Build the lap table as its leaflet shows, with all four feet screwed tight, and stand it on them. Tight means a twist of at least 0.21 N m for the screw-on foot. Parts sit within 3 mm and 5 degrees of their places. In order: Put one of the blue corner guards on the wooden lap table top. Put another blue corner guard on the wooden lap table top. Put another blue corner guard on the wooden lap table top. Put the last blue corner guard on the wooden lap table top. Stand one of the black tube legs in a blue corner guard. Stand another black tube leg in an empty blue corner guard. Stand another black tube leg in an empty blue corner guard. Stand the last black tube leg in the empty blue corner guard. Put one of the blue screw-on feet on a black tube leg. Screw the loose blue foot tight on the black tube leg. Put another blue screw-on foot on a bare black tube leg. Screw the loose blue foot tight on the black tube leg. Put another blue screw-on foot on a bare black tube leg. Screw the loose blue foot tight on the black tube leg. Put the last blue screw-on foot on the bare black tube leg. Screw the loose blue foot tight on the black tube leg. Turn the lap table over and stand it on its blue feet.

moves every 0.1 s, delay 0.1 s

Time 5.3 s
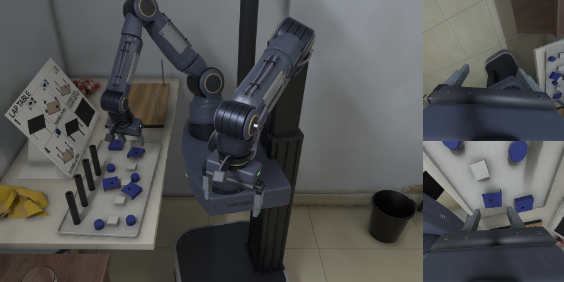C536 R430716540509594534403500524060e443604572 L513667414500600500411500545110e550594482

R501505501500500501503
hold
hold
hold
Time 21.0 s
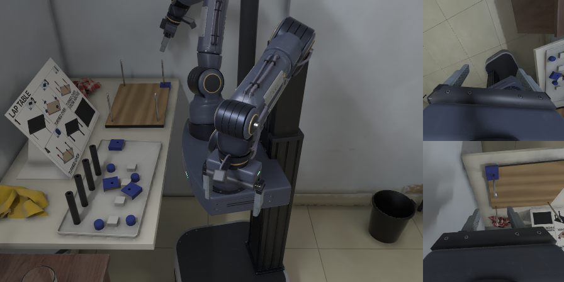C536 R445676673460591499503500400061e505595612 L513666415500600500411500545110e550594482

R495449478499478500500
R494467471499471500500
R493483466500467501500
R494493465500466501500
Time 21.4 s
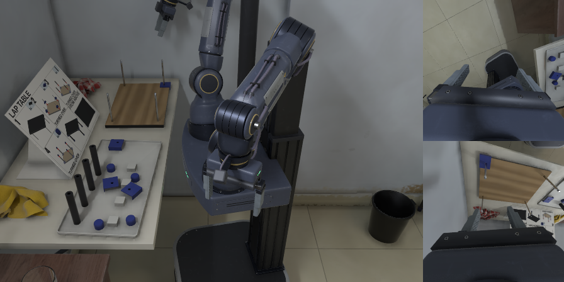C536 R442659664462591485535499406061e509595609 L513666415500600500411500545110e550594482

R494498465499466500500
R494499466499467500500e497503509
R494500465500466500500e496503509
R495501466500466500500e494503508
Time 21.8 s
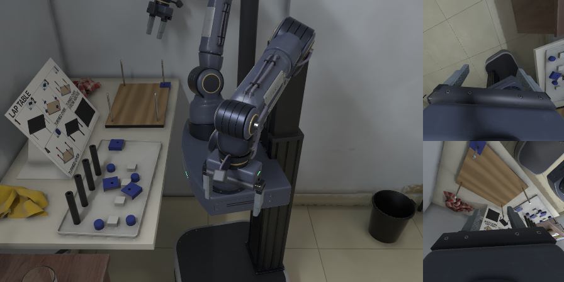C536 R439658650473591469574500433061e510596612 L513666415500600500411500545110e550594482

R495500467500467500500
R494499467499467500503
R495499468500467500500
R495499469500467500500
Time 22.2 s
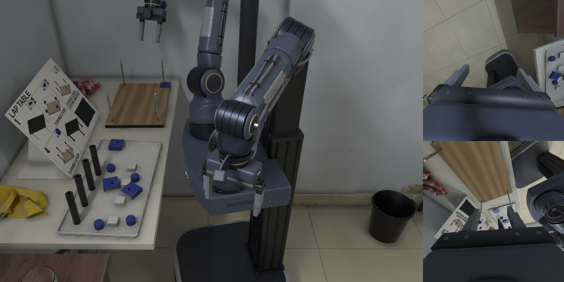C536 R436658637490591460597500474061e506597615 L513666415500600500411500545110e550594482

R496499469500467500500e482497497
R496499469500467499503e481496494
R497499471500467500503
R496499471500467500503
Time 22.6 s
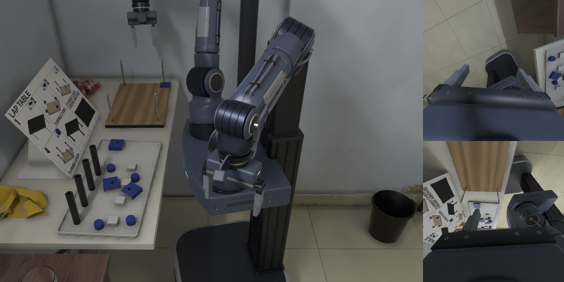C536 R433658624510591461597499522061e499596614 L513666415500600500411500545110e550594482

R495500472499468500496
R495500471500468500500
R495500471500467500500
R495500471500467500505
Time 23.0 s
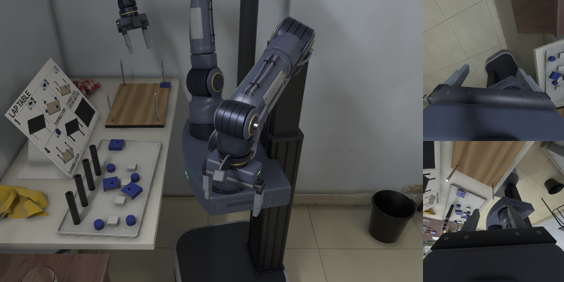C536 R431658612526591469577500564064e489592605 L513667415500600500411500545110e550594482

R495504471500467500500
R494508472500467500500
R494512472500467500500
R493516473500467500500
